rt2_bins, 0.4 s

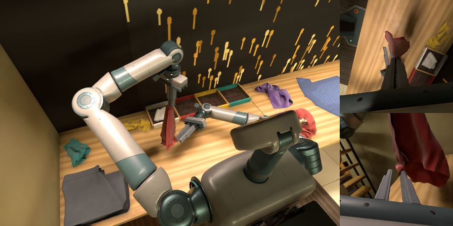R 477 40 183, -48 87 -3, 78 41 -47, 22. L 518 68 422, 0 0 -100, 88 47 0, 2. Base. Camera -118 326 1097, 63 -25 -73, -37 -93 -1

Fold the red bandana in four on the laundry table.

0 128 128 128 128 128 128 211 128 128 128 128 128 128 255 128 128 128
